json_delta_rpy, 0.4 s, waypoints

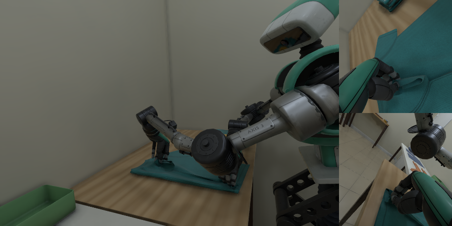R 287 104 824, 3 33 -94, 9 94 34, 0, tips 14 48 121, 18 58 126, 4 56 125, -12 51 122, -28 52 110. L 587 30 832, 8 13 -99, 7 99 13, 0, tips 15 -50 120, 24 -58 126, 2 -56 126, -12 -49 122, -28 -51 109. Base. Camera 205 773 1160, 40 -90 -15, -92 -40 -6

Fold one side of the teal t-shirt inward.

{"right": {"position": {"x": -2.3, "y": -9.7, "z": 2.0}, "thumb": {"thumb_x": 4.5, "thumb_y": 22.2, "thumb_z": -12.3}, "index": {"index_x": 2.2, "index_y": -19.5, "index_z": -8.5}, "middle": {"middle_x": 0.4, "middle_y": -10.3, "middle_z": -5.1}, "ring": {"ring_x": 0.1, "ring_y": 1.3, "ring_z": -0.2}, "little": {"little_x": 0.2, "little_y": 0.8, "little_z": 0.0}}, "left": {"position": {"x": -1.3, "y": -7.1, "z": -4.0}, "rotation": {"roll": 0.4, "pitch": -0.1, "yaw": -0.4}, "thumb": {"thumb_x": 4.5, "thumb_y": -21.0, "thumb_z": -12.0}, "index": {"index_x": -4.3, "index_y": 20.8, "index_z": -9.5}, "middle": {"middle_x": 2.0, "middle_y": 10.0, "middle_z": -5.0}, "ring": {"ring_x": -0.5, "ring_y": -1.0, "ring_z": 0.0}, "little": {"little_x": 0.0, "little_y": -1.0, "little_z": 0.0}}, "base": {"forward": 0.1, "left": 0.3, "turn_left": 0.0}}
